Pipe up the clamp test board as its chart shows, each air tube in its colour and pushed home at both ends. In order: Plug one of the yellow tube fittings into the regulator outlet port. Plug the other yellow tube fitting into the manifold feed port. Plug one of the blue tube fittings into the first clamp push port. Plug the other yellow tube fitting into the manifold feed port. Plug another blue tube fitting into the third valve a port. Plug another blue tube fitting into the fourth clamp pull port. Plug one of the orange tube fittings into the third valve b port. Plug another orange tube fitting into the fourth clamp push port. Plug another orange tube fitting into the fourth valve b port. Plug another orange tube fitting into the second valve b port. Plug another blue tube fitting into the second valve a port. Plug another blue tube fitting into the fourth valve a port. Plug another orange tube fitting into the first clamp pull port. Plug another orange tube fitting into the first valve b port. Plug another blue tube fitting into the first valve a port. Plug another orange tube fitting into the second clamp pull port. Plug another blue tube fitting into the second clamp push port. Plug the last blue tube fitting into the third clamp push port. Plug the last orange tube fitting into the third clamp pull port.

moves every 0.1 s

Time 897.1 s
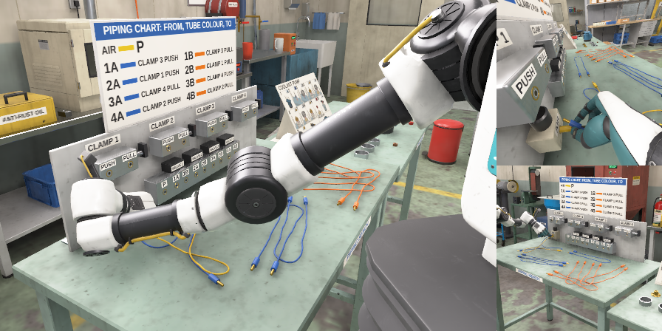C522 R432616449461575553581501559001t515535624i516557625m507544565r490542557l478541552e505565387

hold
hold
R501496499
R501494499
R502490498500497499500
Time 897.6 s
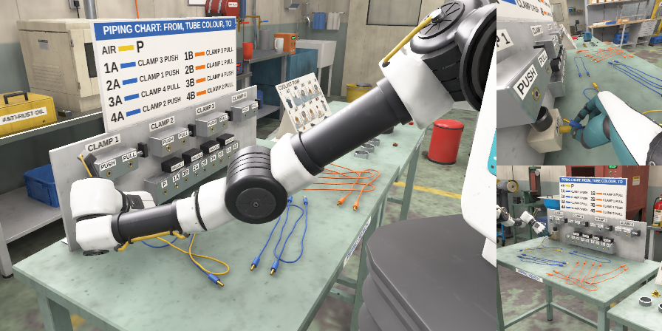C522 R432615449461575553581501559001t515535624i516557625m507545563r490542556l478542551e505565387

R505487497499493499500
R506483496498489499500
R506481496498486498500
R505481496498485498500
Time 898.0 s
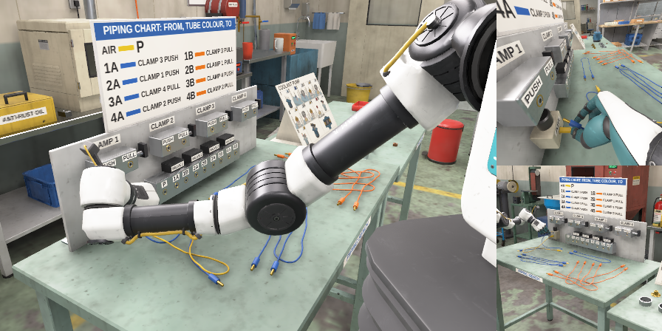C522 R433610447455577545572501569001t515535624i516557625m507545563r490542556l478542551e514573391

R504482496498485498500
R503483497499485498500
R504484497499485498500
R504486497499484498500
